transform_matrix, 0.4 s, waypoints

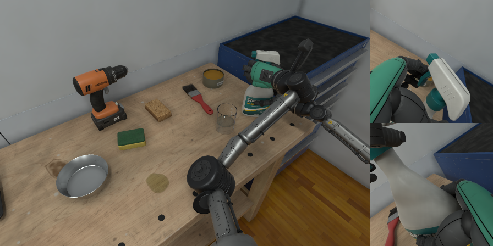R 764 152 85, 9 94 -34, 99 -5 13, 56, tips 15 16 124, 21 92 127, 4 81 126, -12 83 122, -27 88 109. L 762 153 215, 89 -24 -39, -26 -97 -1, 77, tips 15 -4 124, 21 -96 125, 4 -95 125, -12 -91 122, -28 -93 108. Camera 45 318 615, 71 12 -70, 15 -99 -2
right matrix: -0.109 0.990 0.092 0.764 0.347 -0.049 0.937 0.152 0.931 0.134 -0.338 0.085; gripper: 0.056; thumb: 0.015 0.016 0.124; index: 0.021 0.092 0.127; middle: 0.004 0.081 0.126; ring: -0.012 0.083 0.122; little: -0.027 0.088 0.109
left matrix: 0.379 -0.259 0.888 0.762 -0.108 -0.966 -0.236 0.153 0.919 -0.007 -0.394 0.215; gripper: 0.077; thumb: 0.015 -0.004 0.124; index: 0.021 -0.096 0.125; middle: 0.004 -0.095 0.125; ring: -0.012 -0.091 0.122; little: -0.028 -0.093 0.108

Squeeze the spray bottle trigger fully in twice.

right matrix: -0.114 0.990 0.088 0.764 0.348 -0.043 0.936 0.151 0.930 0.137 -0.340 0.086; gripper: 0.041; thumb: 0.013 0.035 0.120; index: 0.022 0.091 0.127; middle: 0.004 0.068 0.123; ring: -0.012 0.084 0.122; little: -0.028 0.089 0.109
left matrix: 0.386 -0.260 0.885 0.762 -0.105 -0.966 -0.238 0.153 0.916 -0.001 -0.400 0.215; gripper: 0.070; thumb: 0.015 -0.005 0.124; index: 0.021 -0.090 0.125; middle: 0.004 -0.089 0.125; ring: -0.012 -0.089 0.122; little: -0.028 -0.092 0.109
